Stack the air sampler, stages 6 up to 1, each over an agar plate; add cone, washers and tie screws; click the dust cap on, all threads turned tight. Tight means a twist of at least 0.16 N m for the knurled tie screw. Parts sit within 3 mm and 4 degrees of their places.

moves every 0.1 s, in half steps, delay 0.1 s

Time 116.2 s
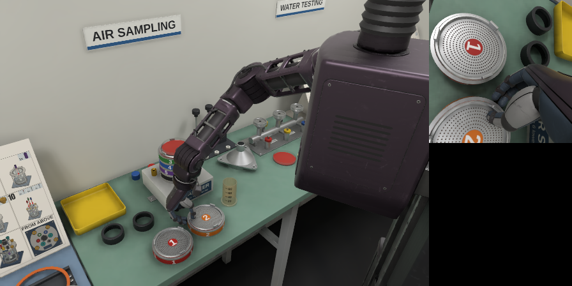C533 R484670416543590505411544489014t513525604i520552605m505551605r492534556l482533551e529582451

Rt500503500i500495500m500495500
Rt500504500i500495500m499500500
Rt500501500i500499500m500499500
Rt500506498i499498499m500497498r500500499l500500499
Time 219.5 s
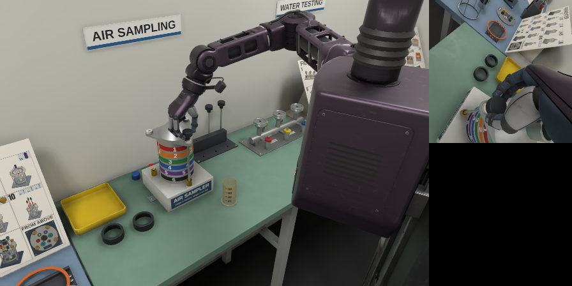C533 R484615442517598508411519458023t513521604i520557605m505557605r492534548l482534543e557553471

R500498503501622502500t501516495i499494498m500494498
R498498504501614502500t501510498i499496499m500496499
R497498503501582502500t500501500i500499500m500499500
R498498501500544500500t500497500i500501500m500501500l500499500
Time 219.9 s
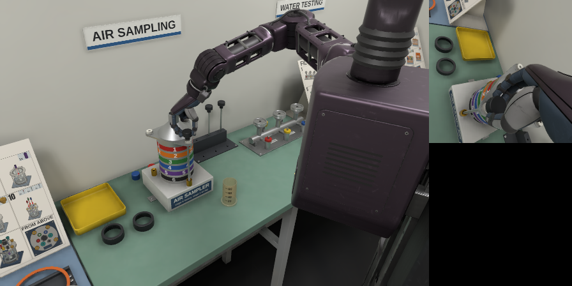C533 R484615442517598495407518532022t513522604i520557605m506557605r492535547l482535543e556552471

R500500500500508500500t500496500i500504500m500504500
R500500497500476500500
R500500494499432498500t500498500
R499498493499396498500r500500501l500500501e525496505
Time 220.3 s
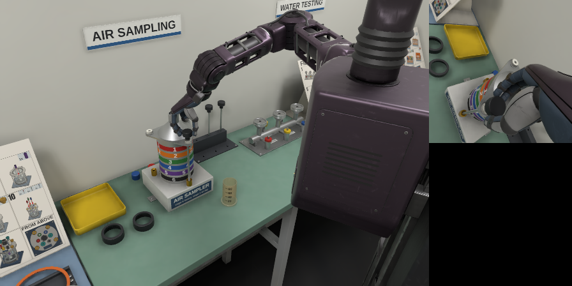C533 R484615443517598495407518532030t513518605i520560605m506561605r492535547l481534543e555552470

R500498494500382500500i500501500r500499503l501498502
R500498494500378500500l501499504
R500500494500378500500m500501500r500499505
R500500494498376501500l500500502
